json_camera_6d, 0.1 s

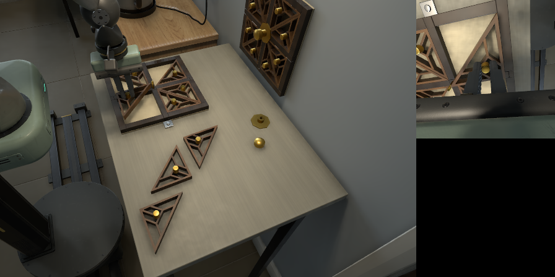R -215 -122 753, 3 64 77, -96 24 -16, 12. Camera 1403, 4 -62 -79
{"arm": {"position": [-0.215, -0.122, 0.753], "rotation": [0.288, 0.731, -0.618, -0.957, 0.237, -0.165], "gripper": 0.012}}

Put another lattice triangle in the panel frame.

{"arm": {"position": [-0.215, -0.117, 0.760], "rotation": [0.289, 0.732, -0.617, -0.957, 0.239, -0.164], "gripper": 0.000}}
